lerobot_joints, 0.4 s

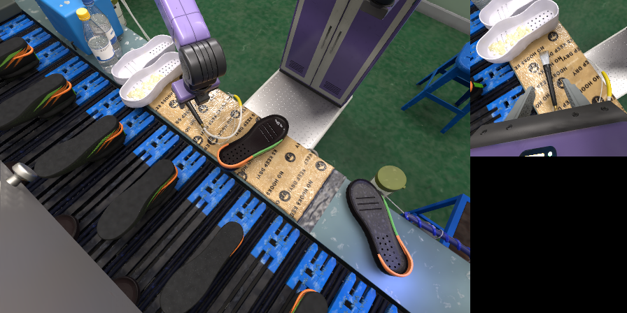R joints 53 104 -103 122 94 -97 -4, 690 -100 88, -15 -39 -91, -94 34 1, 60. Torso joints 305. Camera 982 272 684, -35 -24 -91, -63 77 4
{"j1.pos": 53.4, "j2.pos": 104.0, "j3.pos": -103.0, "j4.pos": 121.9, "j5.pos": 93.9, "j6.pos": -96.5, "j7.pos": -4.3, "grip.pos": 55, "t1.pos": 305.0}

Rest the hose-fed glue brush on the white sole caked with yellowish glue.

{"j1.pos": 53.5, "j2.pos": 103.4, "j3.pos": -103.8, "j4.pos": 122.3, "j5.pos": 92.7, "j6.pos": -96.3, "j7.pos": -3.9, "grip.pos": 55, "t1.pos": 305.0}
